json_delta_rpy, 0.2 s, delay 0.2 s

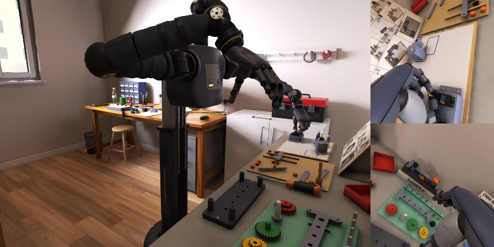R 448 -377 314, 0 0 -100, 100 0 0, 96, tips 15 -12 123, 21 106 124, 4 106 125, -13 107 122, -28 104 102. L 434 406 52, 0 3 -100, -64 77 3, 5, tips 17 -32 107, 18 -60 108, 7 -44 65, -10 -43 57, -22 -41 52. Base. Camera 646 -942 388, -57 79 -22, 81 59 0

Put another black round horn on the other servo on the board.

{"left": {"position": {"x": 0.4, "y": -0.2, "z": 0.3}, "grip": 0.14, "thumb": {"thumb_x": -0.1, "thumb_y": 2.7, "thumb_z": -0.6}, "index": {"index_x": 0.2, "index_y": -3.8, "index_z": 0.0}, "middle": {"middle_x": 0.0, "middle_y": 0.5, "middle_z": 2.0}, "ring": {"ring_x": 0.2, "ring_y": 0.3, "ring_z": 1.6}}}
